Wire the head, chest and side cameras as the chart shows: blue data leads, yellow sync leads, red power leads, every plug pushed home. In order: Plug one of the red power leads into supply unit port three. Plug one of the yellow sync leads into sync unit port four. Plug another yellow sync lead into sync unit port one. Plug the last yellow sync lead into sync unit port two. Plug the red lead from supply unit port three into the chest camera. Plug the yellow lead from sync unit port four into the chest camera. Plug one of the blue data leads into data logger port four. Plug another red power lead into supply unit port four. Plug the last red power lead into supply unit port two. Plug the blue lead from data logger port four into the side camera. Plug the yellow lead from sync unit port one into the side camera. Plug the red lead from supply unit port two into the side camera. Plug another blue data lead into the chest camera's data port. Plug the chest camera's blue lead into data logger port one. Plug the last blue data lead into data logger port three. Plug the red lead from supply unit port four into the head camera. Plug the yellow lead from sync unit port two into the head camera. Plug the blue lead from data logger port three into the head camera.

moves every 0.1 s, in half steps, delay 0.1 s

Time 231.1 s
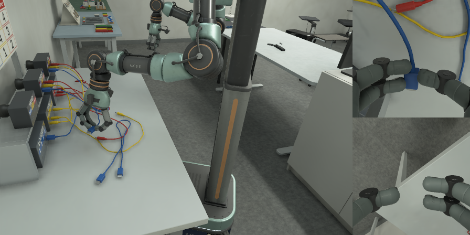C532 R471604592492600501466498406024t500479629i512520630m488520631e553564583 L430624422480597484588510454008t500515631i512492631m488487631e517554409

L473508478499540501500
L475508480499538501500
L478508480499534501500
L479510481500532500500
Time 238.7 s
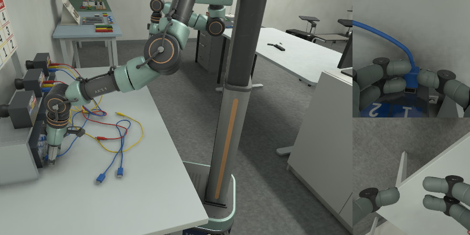C532 R471604592492600501466498406024t500479629i512520630m488520631e553564583 L401641406469595502525510404008t500515631i512492631m488487632e493553413

L499494499t500481486i500515490m500517490
L492496497t500484489i500512492m500514492
L489496497t500483488i500513492m500515491
L485496496t500481486i500515490m500517490
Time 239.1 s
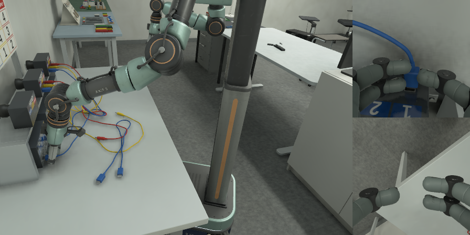C532 R472604592492600501466498406024t500479629i512520630m488520631e553564583 L401640406469595502525510404008t500515631i512492631m488487632e492553413

L480496494t500479485i500516490m500518489
L475494494
L470492492
hold
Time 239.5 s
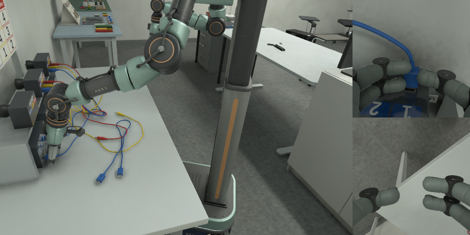C532 R472604592491600501466498406024t500479629i512520630m488520631e553564583 L401640406469595502526510404008t500515631i512492631m488487632e490553414

hold
hold
hold
L483496497
L496498501500500506500
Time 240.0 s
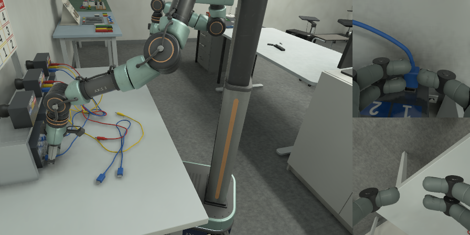C532 R472604592491600501466498406024t500479629i512520630m488520631e553564583 L401640406470595502526510404008t500515631i512492631m488487632e491553414

L508498506
L517498509500500503500
L518498507t500481486i500515490m500517490
Lt500484489i500512492m500514492
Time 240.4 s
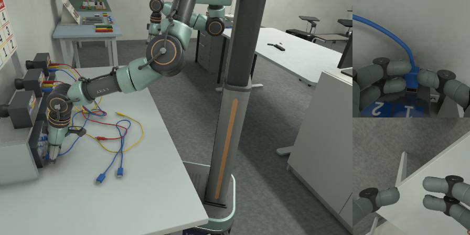C532 R471604592492600501466499406024t500479629i512520630m488520631e553564583 L402641407467595502525510404008t500515631i512492631m488487632e495554412

Li500512493
hold
L500500500
L496498499
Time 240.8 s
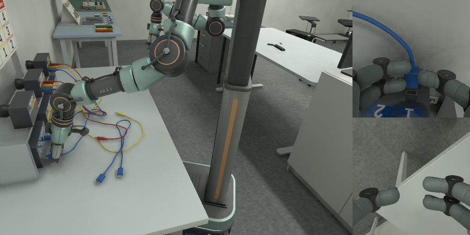C532 R471604592492600501466498406024t500479629i512520630m488520631e553564583 L403640407467594502525510404008t500515631i512492631m488487632e495554412

L494498497
L494496497
hold
hold
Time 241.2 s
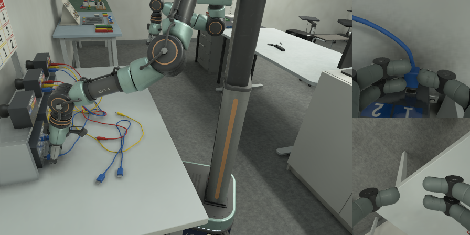C532 R471604592492600501466498406024t500479629i512520630m488520631e553564583 L401640407467594502525511404008t500515631i512492631m488487632e494554413

hold
hold
L500496500
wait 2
L503496500
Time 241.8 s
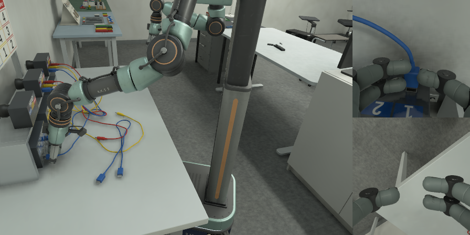C532 R471604592492600501466498406024t500479629i512520630m488520631e553564583 L401640407467594502525511404008t500515631i512492631m488487632e494554413

hold
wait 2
L500496500
L497496500
L494496497
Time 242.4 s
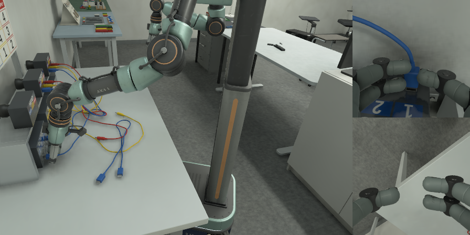C532 R471604592492600501466498406024t500479629i512520630m488520631e553564583 L401640407467594502525510404008t500515631i512492631m488487632e494553412

L492498497
L490496496
L487496496i500513492m500515492
L483496494t500482487i500514491m500516491
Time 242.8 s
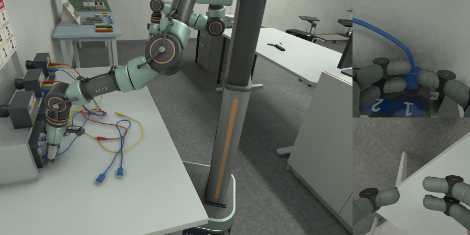C532 R472604592492600501466498406024t500479629i512520630m488520631e553564583 L400640406468595502525511404008t500515631i512492631m488487632e492553413

L480496494t500480486i500516490m500517490
L479496493t500479485i500516489m500518489
L482496493
hold
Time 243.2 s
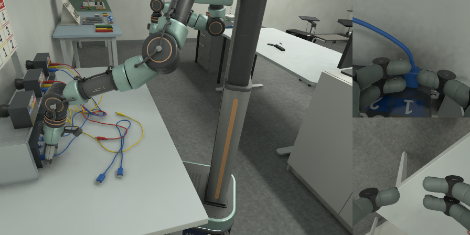C532 R472604592491600501466498406024t500479629i512520630m488520631e553564583 L399640406468595502525511404008t500515631i512492631m488487632e490553414

hold
hold
L494494497t500480486i500516490
L501494501t500486490i500509493m500512493
L503494503t500498497i500497498m500501497
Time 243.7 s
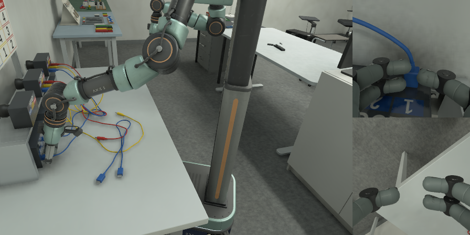C532 R471604592492600501466498406024t500479629i512520630m488520631e553564583 L399640406467595502525510404008t500515631i512492631m488487632e491553414

Lt500506498i500489499m500494498
Lt500507499i500488500m500493499
Lt500507500i500488501m500492500
L504498501t500503500i500493500m500496500
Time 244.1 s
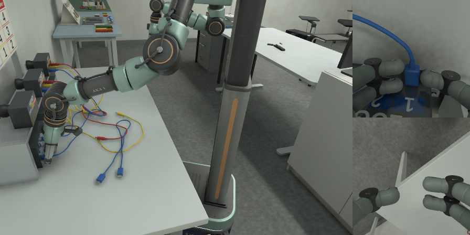C532 R471604592492600501466498406024t500479629i512520630m488520631e553564583 L399639406467594502525511404024t500521630i512480631m488480630e491553413

Li500499500m500499500
L504500499
L504500499t500499500
hold
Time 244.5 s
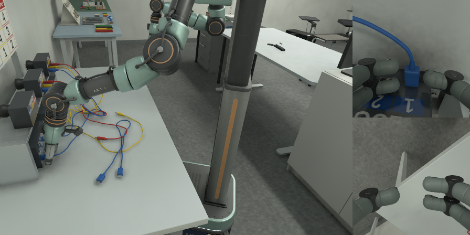C532 R471604592492600501466498406024t500479629i512520630m488520631e553564583 L399640406467594502525511404025t500521629i512479630m488480630e491553413

hold
L510486504
L520474506
L532462505500496500500
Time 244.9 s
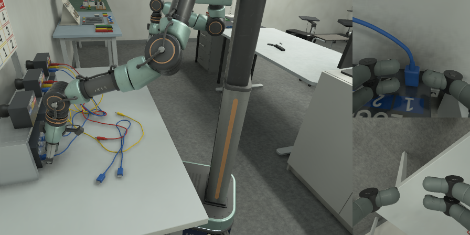C532 R471604592492600501466498406024t500479629i512520630m488520631e553564583 L401637407467594502525510404024t500521629i512480630m488480630e494553411

L542458504501490499500
L551462498503478500500
L555470488506468500500
L557478478506462500500
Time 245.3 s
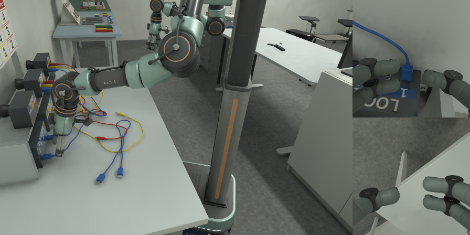C532 R471604592492600501466498406024t500479629i512520630m488520631e553564583 L412629405467595498542513410024t500521629i512480630m488480630e505548402

L556486471506460500500
L557490473507458502500
L560492475507456502500
L558496477507456502500
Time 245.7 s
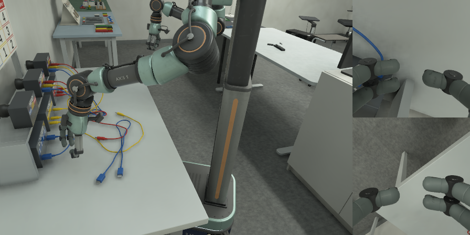C532 R471604592492600501466498406024t500479629i512520630m488520631e553564583 L423628399468595492567517428024t500521629i512480630m488480630e513540393

L560502475507456502500
L558506474506456503500
L561510474506456503500
L558512474504458504500
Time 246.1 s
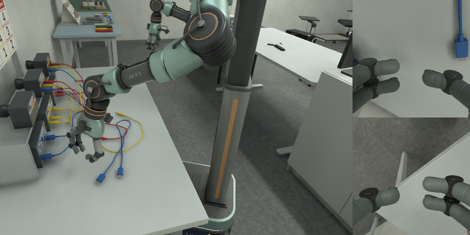C532 R471604592492600501466498406024t500479629i512520630m488520631e553564583 L436630393470594486586521453024t500521629i512480630m488480630e519533387

L557510475504460504500
L548508481503466503500
L537506486503476503500
L521504493501486501500
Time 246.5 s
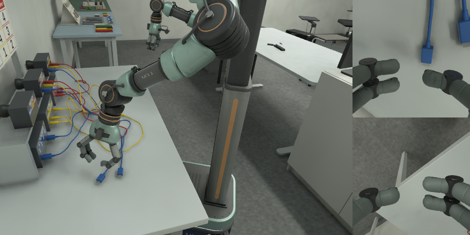C532 R471604592492600501466498406024t500479629i512520630m488520631e553564583 L444632389471594482593523472024t500521629i512480630m488480630e523528385

L507500499
hold
hold
hold
hold
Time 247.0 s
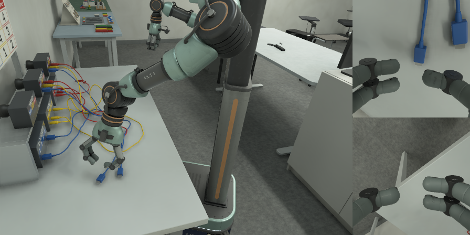C532 R471604592492600501466498406024t500479629i512520630m488520631e553564583 L445632389471594482594524474024t500521629i512480630m488480630e523528385

L501496501
L500496503
hold
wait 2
L501514501i500501500
